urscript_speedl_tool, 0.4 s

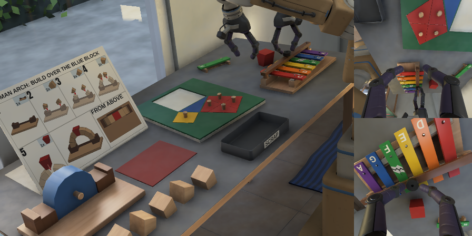R 322 659 1711, 0 100 0, -93 0 -38, 29, tips 0 -25 144, 0 22 144. L 145 567 1479, 19 96 22, -75 0 66, 41, tips 0 29 146, 0 -29 146. Base. Camera 749, -6 46 89, 99 13 0

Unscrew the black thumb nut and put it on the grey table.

speedl(in_tool([-0.003, 0.001, 0.028, -0.02, 0.00, -0.12]), a=5) # right
rq_move(168) # right
set_thumb([0.000, -0.011, 0.002]) # right
set_index([0.000, 0.020, 0.006]) # right
speedl(in_tool([0.000, 0.000, 0.000, 0.00, 0.00, 0.00]), a=5) # left
rq_move(171) # left
set_thumb([0.000, 0.000, 0.000]) # left
set_index([0.000, 0.000, 0.000]) # left
set_base([0.000, 0.000, 0.000])
